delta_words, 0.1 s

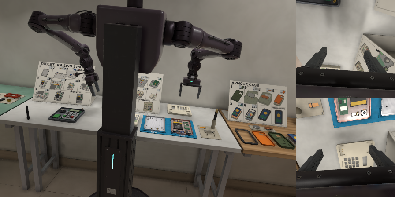R 323 447 1345, 0 100 0, -99 0 12, 110. L -309 478 1335, 31 95 -2, 7 0 100, 88. Base. Camera 1400, 3 34 94, 100 -9 0

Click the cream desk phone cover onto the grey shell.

R right 3 down 1 away 1 ccw 7 close 4 L right 0 B500500500
